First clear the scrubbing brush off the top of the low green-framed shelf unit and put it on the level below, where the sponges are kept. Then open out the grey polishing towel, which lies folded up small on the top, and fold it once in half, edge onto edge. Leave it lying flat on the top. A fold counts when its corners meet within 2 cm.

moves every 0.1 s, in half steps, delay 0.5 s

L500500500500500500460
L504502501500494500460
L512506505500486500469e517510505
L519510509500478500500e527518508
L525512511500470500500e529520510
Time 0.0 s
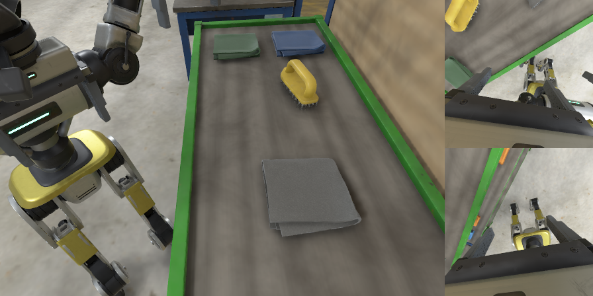C549 R437564314500600500431500428110e384523267 L482542368500600500431500428110e454517427

L528512511500466500500e519514506
L528514511500464500500
L529516513500464500500
L529514513500464500500
L529514513500464500500
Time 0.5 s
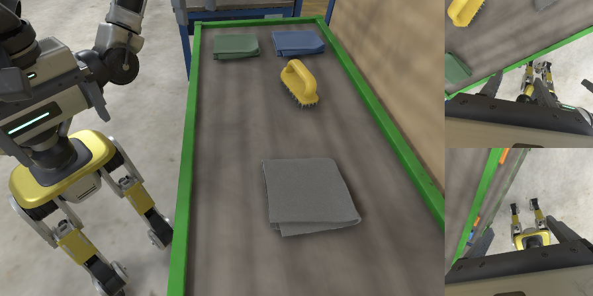C549 R437564314500600500431500428110e384523267 L485544369500600500440500420065e457519428

L528514511500464500500
L528512511500464500500
L529512513501464499500
L529514513501464499500
L529514513500464500500
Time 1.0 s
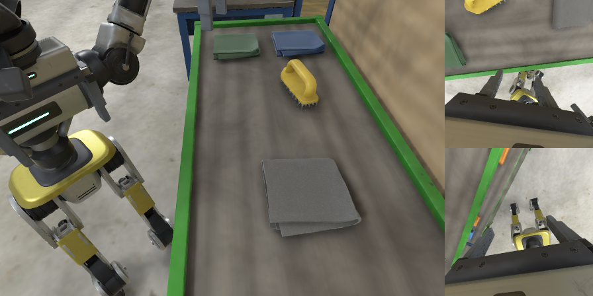C549 R437564314500600500431500428110e384523267 L492548372499600500470500405065e459521429

L529514513500464500500
L529514513500466500500
L528514511500466500500e497494495
L528514511500464500500
L529514510500464497500
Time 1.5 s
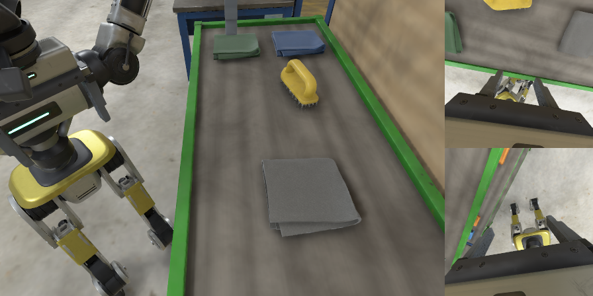C549 R437564314500600500431500428110e384523267 L500551375500600500503500400065e459521429

L529514513501464499500
L529514513500464500500
L529514513500464500500e516510501
L529514513500464500500e519514503
L529514513500464500500
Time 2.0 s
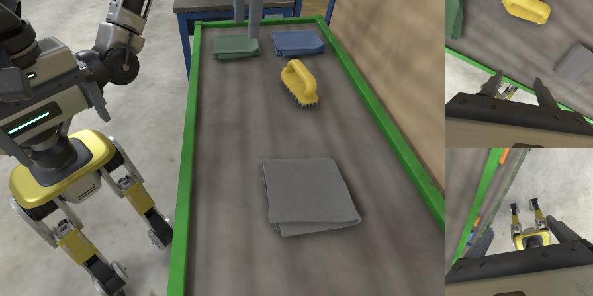C549 R437564314500600500431500428110e384523267 L508555379499600500536500407065e459521428

L528514511500464500500
L528514511501466499500
L529514513501466499500
L529514513499464499500
L530514511499464499500
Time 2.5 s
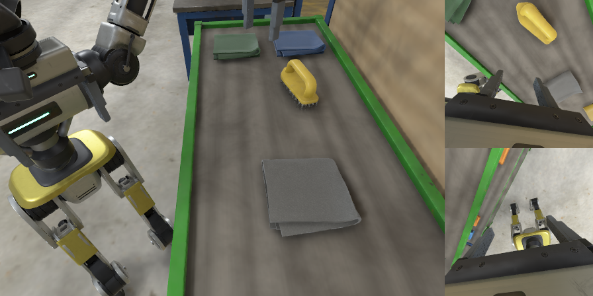C549 R437564314500600500431500428110e384523267 L515559382499600500565500424065e462522427

L529514513500464500500e518510498
L529514513500464500500e520514499
L529516513500464500500
L528514511501464499500
L528512511501464499500
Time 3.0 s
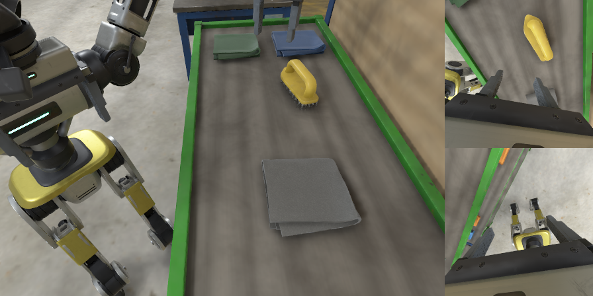C549 R437564314500600500431500428110e384523267 L523563385500600500586500449065e464522425

L528514511500466500500
L529516513500466500500
L529514513500464500500
L529512513500464500500
L528514511500466500500
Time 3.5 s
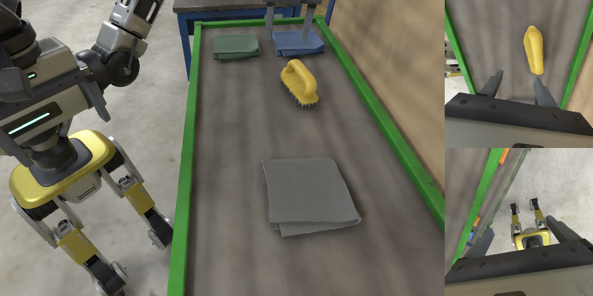C549 R437564314500600500431500428110e384523267 L531566388500600500598500481065e468524423

L526514510500468500500
L522512509499472499500
L517508508500478497500
L512504505501486499500
hold
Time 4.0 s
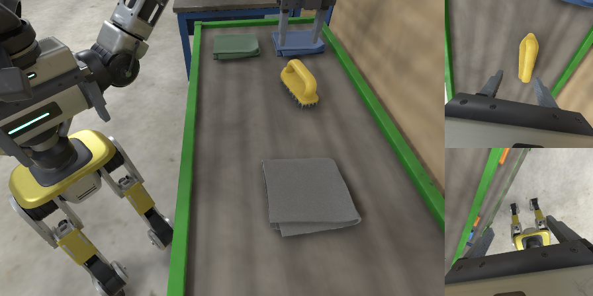C549 R437564314500600500431500428110e384523267 L538570392499600500599501513065e472524420

L500500500
hold
hold
L503516500500502500500
L506538500500506500500
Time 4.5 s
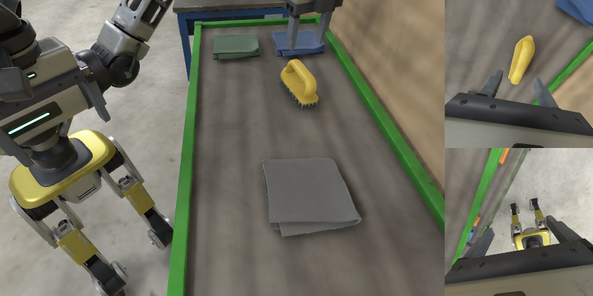C549 R437564314500600500431500428110e384523267 L543572393500600500594500533065e475525417

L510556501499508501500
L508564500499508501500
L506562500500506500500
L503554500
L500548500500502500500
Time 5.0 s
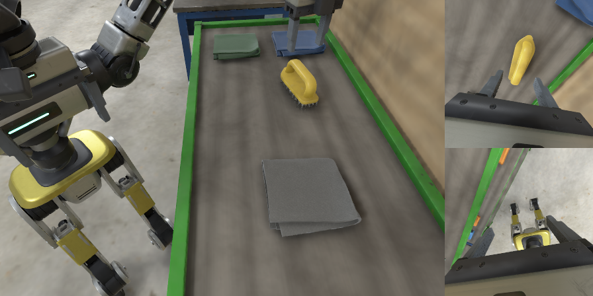C549 R437564314500600500431500428110e384523267 L543575393500600500595500532065e475525417

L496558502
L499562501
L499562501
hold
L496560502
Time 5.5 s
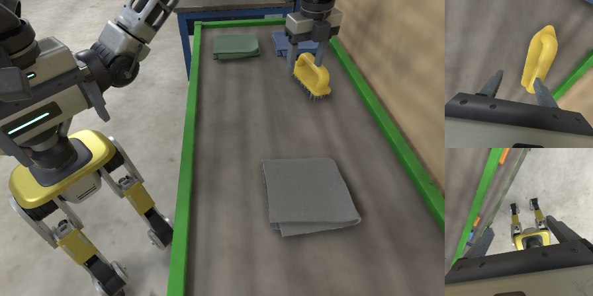C549 R436564314500600500431500428110e384523267 L545587393502600500596498527065e478530420

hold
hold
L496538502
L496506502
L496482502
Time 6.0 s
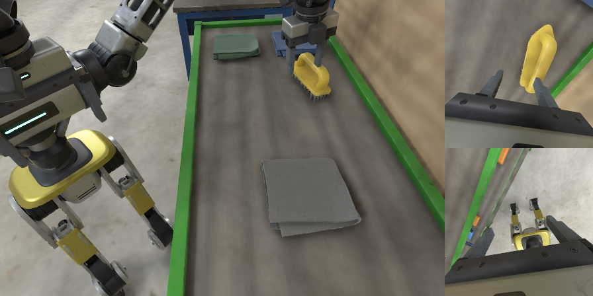C549 R435564314501600500431501428110e384523267 L545588393509600502596491527064e477529422

L496466502
L509464508
L529480521499498504500
L541498529500496503500
L540500528500496500500
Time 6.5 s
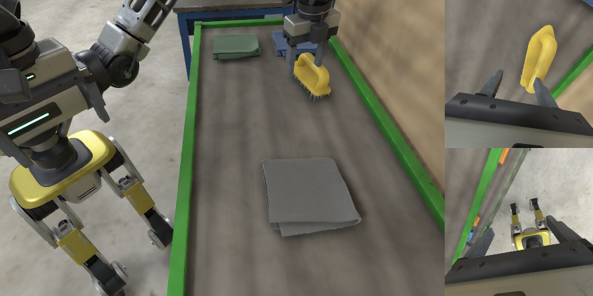C549 R437565314500600500431500428110e384523267 L545587393504600501596496527065e477529421

L525498520
L510498509
hold
hold
L501504501
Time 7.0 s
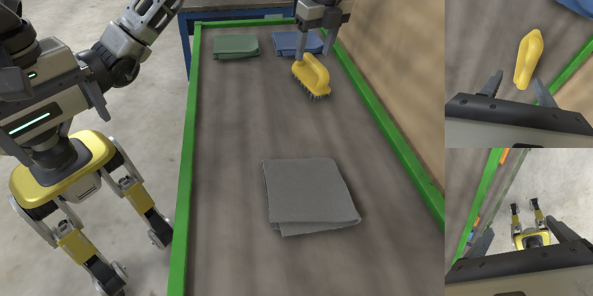C549 R437564314500600500431500428110e384523267 L551582398499600500596501528065e481531417

L506522503
L507540504500502500500
L507548504
L504546504500502500500
L501542501
L500536500
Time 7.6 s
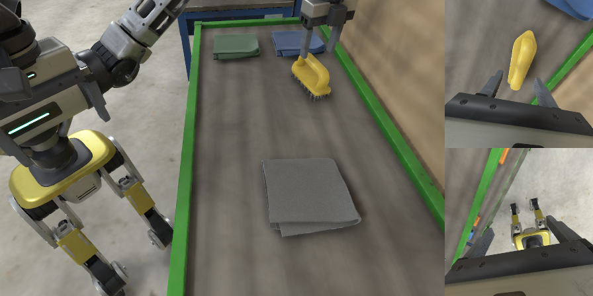C549 R437564314500600500431500428110e384523267 L554582400500600500596500529065e483533415

L500520500
hold
hold
L500500500500500500460
L500502500500500500460
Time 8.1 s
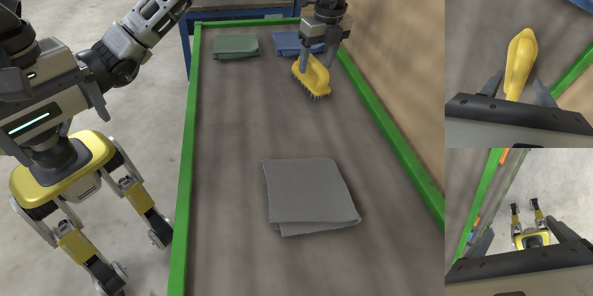C549 R437564314500600500431500428110e384523267 L555594401500600500596500528065e485537417

L500502500500500500460
L500500500500500500471
hold
hold
hold
hold
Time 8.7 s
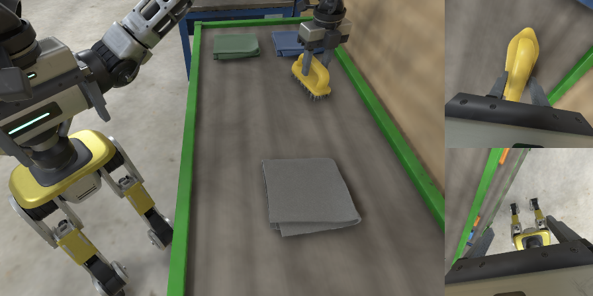C549 R437564314500600500431500428110e384523267 L555596401500600500596500528029e485537418

L493484493500508500500
L485468487500518500500
L475458480499526499500
L469460475500532500500e476474506
L463472469500534500500e478476507
L460488464500534500500
L458496463500534500500
L457498464500534500500
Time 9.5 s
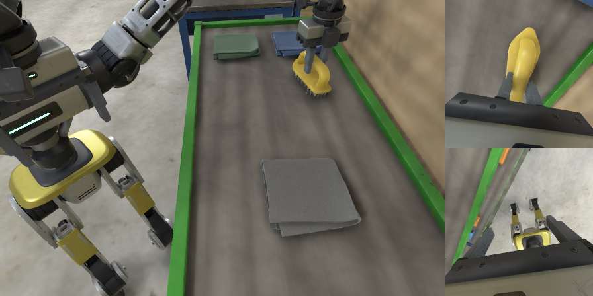C549 R437564314500600500431500428110e384523267 L554593399500600500598500522026e484536418

L457500464500534500500
L457500464500536500500
L458500463499536501500
L457498461499534501500
L455500463500534500500
